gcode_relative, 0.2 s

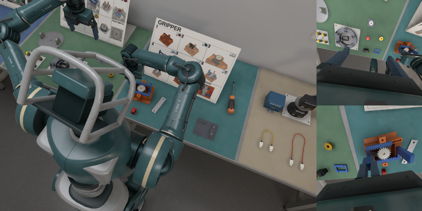R 415 66 83, -2 1 -100, 14 -99 -1, 9. L 444 302 282, -1 0 -100, 1 -100 0, 110. Base. Camera -153 -279 1040, 46 16 -87, 40 -92 4

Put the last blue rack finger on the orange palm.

T1 G91 G1 X-0.1 Y0.1 Z-2.1 A0.0 B0.0 C0.0 S23.1
